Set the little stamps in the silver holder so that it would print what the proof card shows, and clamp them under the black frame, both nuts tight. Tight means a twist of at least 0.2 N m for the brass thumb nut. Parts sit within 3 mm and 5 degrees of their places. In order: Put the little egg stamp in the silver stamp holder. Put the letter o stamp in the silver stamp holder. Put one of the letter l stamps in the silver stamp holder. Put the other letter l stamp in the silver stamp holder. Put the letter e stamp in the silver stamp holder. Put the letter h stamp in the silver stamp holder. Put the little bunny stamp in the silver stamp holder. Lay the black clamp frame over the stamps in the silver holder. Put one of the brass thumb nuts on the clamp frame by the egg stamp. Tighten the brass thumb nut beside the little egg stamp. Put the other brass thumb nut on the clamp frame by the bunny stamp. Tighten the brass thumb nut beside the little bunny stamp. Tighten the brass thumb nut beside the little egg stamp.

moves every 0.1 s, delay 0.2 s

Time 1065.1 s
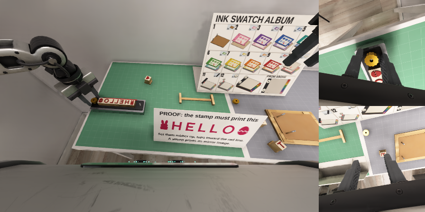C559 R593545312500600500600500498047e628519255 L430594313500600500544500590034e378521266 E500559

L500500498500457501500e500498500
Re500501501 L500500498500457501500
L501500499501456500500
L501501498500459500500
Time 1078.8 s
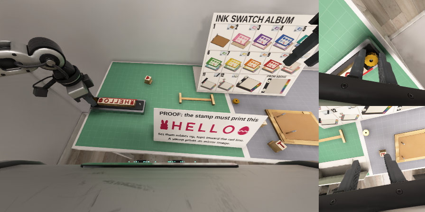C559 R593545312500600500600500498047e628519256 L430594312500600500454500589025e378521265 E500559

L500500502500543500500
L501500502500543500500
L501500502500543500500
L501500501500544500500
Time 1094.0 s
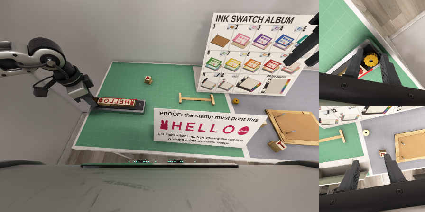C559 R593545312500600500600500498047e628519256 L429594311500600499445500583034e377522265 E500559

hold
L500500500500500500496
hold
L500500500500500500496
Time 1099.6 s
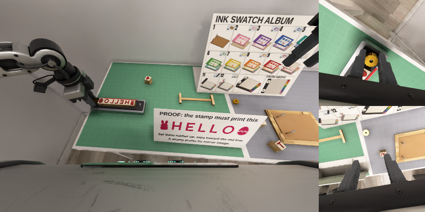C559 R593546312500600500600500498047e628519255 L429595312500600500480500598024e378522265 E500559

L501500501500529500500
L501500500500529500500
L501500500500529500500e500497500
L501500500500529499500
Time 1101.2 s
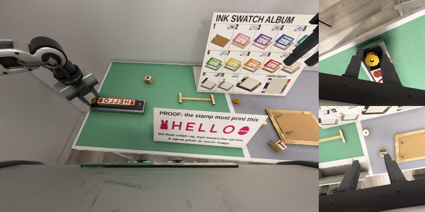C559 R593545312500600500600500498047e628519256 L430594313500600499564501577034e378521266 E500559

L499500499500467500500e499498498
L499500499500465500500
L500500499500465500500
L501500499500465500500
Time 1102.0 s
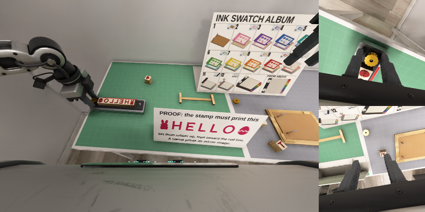C559 R593545312500600500600500498047e628519256 L430594312499600499473501596034e378521265 E500559

L500500500501479500500
hold
hold
hold
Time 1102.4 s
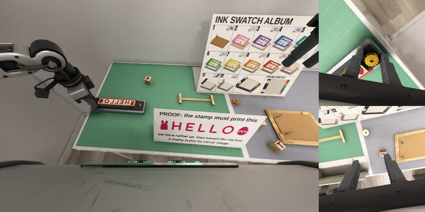C559 R593546312500600500600500498047e628519255 L430595311500600500445500583034e378522265 E500559

L500499500500500500496
hold
L500500500500500500496
hold
L500500500500500500496
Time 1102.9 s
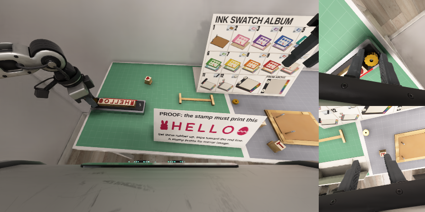C559 R593546312500600500600500498047e628519255 L430595311500600500445500583026e378522265 E500559

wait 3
L501500500500500500496
hold
hold
L500500500500512500500
L500500500500524500500
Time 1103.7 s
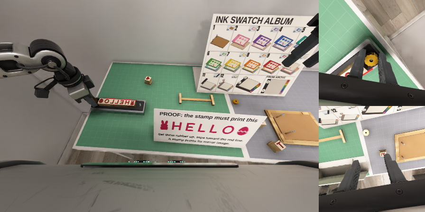C559 R593546312500600500600500498047e628519255 L430595311500600500445500583025e378522265 E500559

L500500501500529500500
L500501501499529500500
L500501501500529500500
L500501500500529500500
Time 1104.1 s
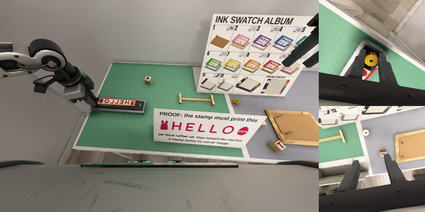C559 R593546312500600500600500498047e628519255 L430595312500600500480500598025e378522265 E500559

L500500500500529500500e502497502
L500500500499529500500
L500500500499529500500
L500500500500529500500
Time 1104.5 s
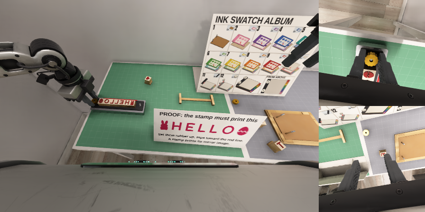C559 R593546312500600500600500498047e628519255 L430595312500600500523500597025e378521265 E500559

L501500500500529500500
L501500500500527500500
L500500499499517500500
L500500499
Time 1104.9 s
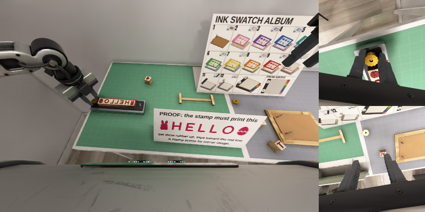C559 R593546312500600500600500498047e628519255 L430595313500600500561500579025e378522266 E500559

hold
hold
L500500499500500500514
L500500499500500500509
hold
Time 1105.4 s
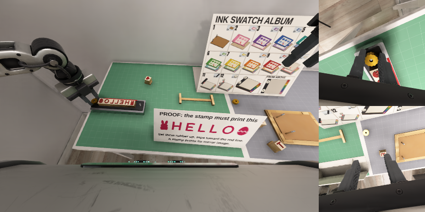C559 R593546312500600500600500498047e628519255 L430595313500600500565500576025e378522266 E500559

hold
L500500500500492500500
L499500499500478500500
L499500499500468500500e500498499
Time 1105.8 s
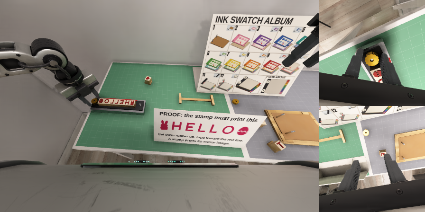C559 R593546312500600500600500498047e628519255 L430595313500600500565500576034e378522266 E500559

L499500499500465500500
L500500499500466500500
L500500499500466500500
L500500499500465500500
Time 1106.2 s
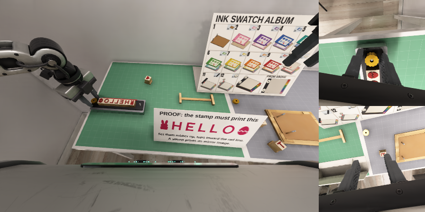C559 R594545312500600500600500498047e628519256 L430594312500600500524500597034e378521265 E500559

L500500498500465500500
L500500498500466500500
L501500499500466500500e500497500
L501501499500473500500
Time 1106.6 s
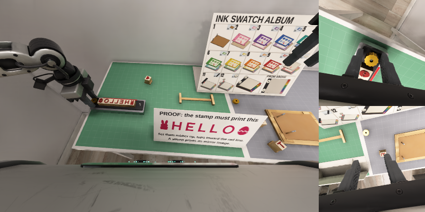C559 R593545312500600500600500498047e628519255 L429594311500600500473500596034e377522265 E500559

L500500500500486500500
hold
hold
L500500500500501500496
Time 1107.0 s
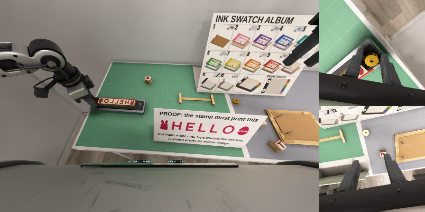C559 R593545312500600500600500498047e628519255 L430595311500600500445500583034e377521265 E500559

hold
L500500500500500500496
hold
L500500500500500500496
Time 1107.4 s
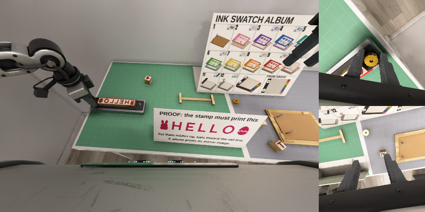C559 R593545312500600500600500498047e628519255 L430595311500600500445500584026e377521265 E500559

hold
hold
hold
L500500500500512500496
L500500501500524500500
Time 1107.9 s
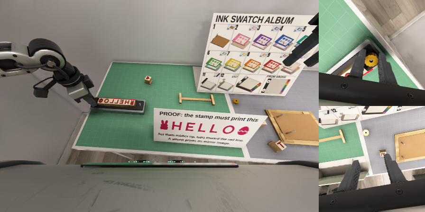C559 R593545312500600500600500498047e628519255 L430595311500600500445500583024e378521265 E500559

L500500501500529500500
L500500501500529500500
L500500501500529500500
L500500501500529500500
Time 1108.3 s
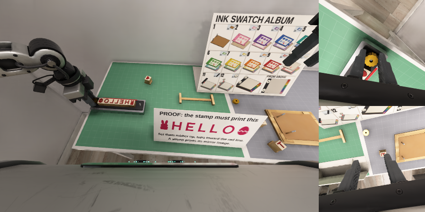C559 R593545312500600500600500498047e628519255 L429595312500600500481500598024e378521265 E500559

L500500501500529500500
L500500501500529500500e502496503
L500500501500529500500
L500500501500529500500
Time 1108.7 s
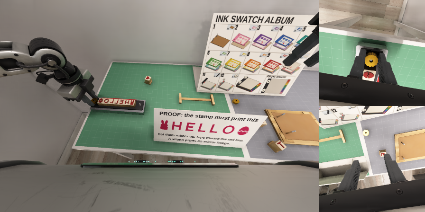C559 R593545312500600500600500498047e628519255 L430595312500600500524500597024e378521265 E500559

L500500500500528500500
L501500500500526500500
L500500500500517500500
L500500499
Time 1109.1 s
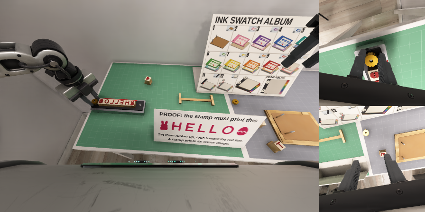C559 R593546312500600500600500498047e628519255 L430596313500600500561500579024e378522266 E500559

hold
hold
L500500499500500500514
L500500499500500500510
hold
